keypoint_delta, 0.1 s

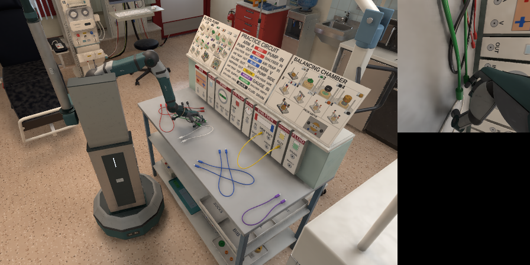R 11 1114 1424, 59 67 -45, 61 0 79, 39, tips 15 9 116, 15 84 117, 6 43 75. Base. Camera 1978, 0 64 77, 100 0 0

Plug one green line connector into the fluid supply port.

R506500507503500505497500499t501500500i500500500m500500500 B500500500
